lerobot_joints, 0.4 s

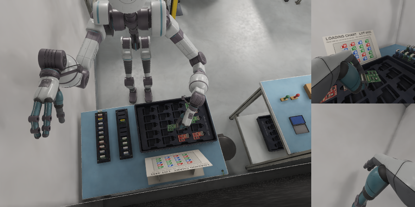R joints 107 13 -13 77 13 -71 10, 930 -234 904, 81 0 -59, 59 -1 81, 119, tips 21 -14 152, 30 130 154, 6 130 154. L joints 32 42 -6 105 61 -60 16, 714 312 138, 10 -47 -88, -99 7 -15, 12, tips 21 -36 153, 24 -82 155, 9 -56 79. Torso joints 509. Base. Camera 1155 101 1582, -40 3 -92, 5 100 2
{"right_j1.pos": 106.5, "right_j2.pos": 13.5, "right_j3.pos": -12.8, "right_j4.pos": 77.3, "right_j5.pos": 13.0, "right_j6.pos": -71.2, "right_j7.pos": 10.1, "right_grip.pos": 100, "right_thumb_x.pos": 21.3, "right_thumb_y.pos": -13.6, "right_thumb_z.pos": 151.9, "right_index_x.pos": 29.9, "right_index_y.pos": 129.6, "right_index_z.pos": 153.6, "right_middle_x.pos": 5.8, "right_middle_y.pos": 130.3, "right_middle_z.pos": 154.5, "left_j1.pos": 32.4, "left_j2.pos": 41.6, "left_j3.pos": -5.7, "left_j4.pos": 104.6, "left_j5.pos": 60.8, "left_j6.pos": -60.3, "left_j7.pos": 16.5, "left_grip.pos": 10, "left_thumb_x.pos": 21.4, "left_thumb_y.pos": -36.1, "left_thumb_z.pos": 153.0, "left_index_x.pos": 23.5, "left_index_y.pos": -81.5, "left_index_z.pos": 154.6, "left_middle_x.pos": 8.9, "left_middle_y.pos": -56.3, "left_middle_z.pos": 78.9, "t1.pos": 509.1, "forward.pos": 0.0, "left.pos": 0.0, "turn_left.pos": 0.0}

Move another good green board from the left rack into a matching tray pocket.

{"right_j1.pos": 106.5, "right_j2.pos": 13.5, "right_j3.pos": -12.8, "right_j4.pos": 77.2, "right_j5.pos": 13.0, "right_j6.pos": -71.2, "right_j7.pos": 10.0, "right_grip.pos": 100, "right_thumb_x.pos": 21.2, "right_thumb_y.pos": -13.5, "right_thumb_z.pos": 151.9, "right_index_x.pos": 30.0, "right_index_y.pos": 129.5, "right_index_z.pos": 153.6, "right_middle_x.pos": 5.7, "right_middle_y.pos": 130.2, "right_middle_z.pos": 154.5, "left_j1.pos": 29.1, "left_j2.pos": 42.2, "left_j3.pos": -0.2, "left_j4.pos": 98.2, "left_j5.pos": 65.9, "left_j6.pos": -60.5, "left_j7.pos": 21.3, "left_grip.pos": 0, "left_thumb_x.pos": 25.0, "left_thumb_y.pos": -54.1, "left_thumb_z.pos": 148.0, "left_index_x.pos": 26.3, "left_index_y.pos": -63.6, "left_index_z.pos": 149.6, "left_middle_x.pos": 8.9, "left_middle_y.pos": -56.4, "left_middle_z.pos": 78.9, "t1.pos": 509.2, "forward.pos": 0.0, "left.pos": -0.1, "turn_left.pos": 0.0}
